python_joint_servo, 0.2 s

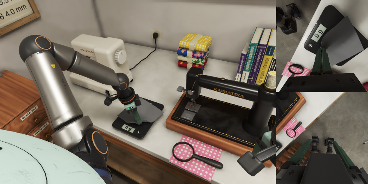R joints 107 -1 -68 70 99 -115 76, 409 37 1030, 0 0 -100, 0 -100 0, 80. L joints 22 135 -64 127 119 -33 -16, 219 493 799, 17 -2 -99, 9 100 0, 2. Torso joints 214. Camera 178 -86 1468, 8 75 -66, 97 -22 -14
right.servo_j([1.865, -0.023, -1.191, 1.214, 1.735, -2.014, 1.332])
right.gripper.move(0.080)
left.servo_j([0.380, 2.363, -1.114, 2.210, 2.070, -0.584, -0.284])
left.gripper.move(0.002)
torso.move(0.214)

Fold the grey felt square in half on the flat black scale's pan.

right.servo_j([1.865, -0.023, -1.191, 1.215, 1.736, -2.013, 1.333])
left.servo_j([0.345, 2.399, -1.101, 2.286, 2.040, -0.524, -0.177])
left.gripper.move(0.000)
